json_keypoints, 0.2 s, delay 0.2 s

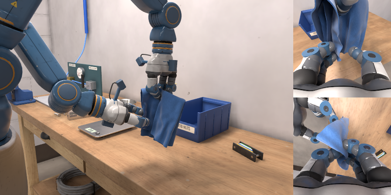R 209 -550 235, -7 6 -100, 78 -61 -9, 0, tips 0 -7 111, 17 9 114, -17 9 114. L 187 -494 167, 37 -85 -38, -92 -40 0, 27, tips 0 25 116, 15 -24 118, -15 -24 117. Camera -481 -541 385, 97 4 -23, 4 -100 0
{"right": {"points": [217.6, -557.5, 354.9, 201.4, -544.0, 236.3, 217.1, -556.3, 234.5], "thumb": [0.0, -7.3, 110.8], "index": [16.5, 8.6, 113.6], "middle": [-16.7, 8.9, 113.9]}, "left": {"points": [142.3, -391.6, 211.8, 165.3, -502.9, 166.7, 208.0, -484.3, 166.8], "thumb": [0.0, 25.3, 115.8], "index": [15.1, -23.8, 117.5], "middle": [-15.2, -23.9, 117.5]}}

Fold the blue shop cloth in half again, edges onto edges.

{"right": {"points": [207.3, -559.0, 354.1, 193.8, -542.9, 235.5, 207.1, -557.7, 233.7], "thumb": [0.0, -1.5, 106.8], "index": [15.0, 3.4, 110.5], "middle": [-15.5, 2.6, 109.8]}, "left": {"points": [134.0, -376.2, 213.6, 155.1, -488.0, 168.6, 198.9, -469.6, 168.6], "thumb": [0.0, 26.0, 116.4], "index": [15.1, -24.1, 117.5], "middle": [-15.2, -24.1, 118.1]}}
